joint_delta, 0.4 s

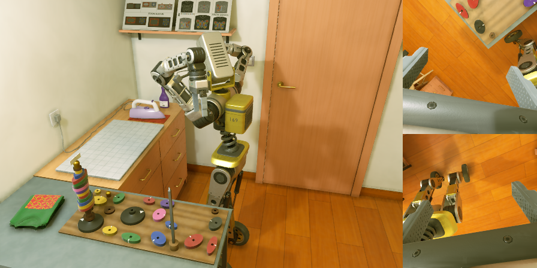R joints 1 118 36 120 -46 103 -136, 273 -297 1256, 0 0 -100, 0 -100 0, 110. L joints 145 18 26 91 37 100 -111, -62 488 1397, -16 18 -97, 64 -73 -24, 110. Torso joints 481. Base. Camera -535 1504 1894, 37 -80 -47, -91 -41 -2

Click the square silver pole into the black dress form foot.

R500501501500501499501500 L528563568438515476488500 B500500500
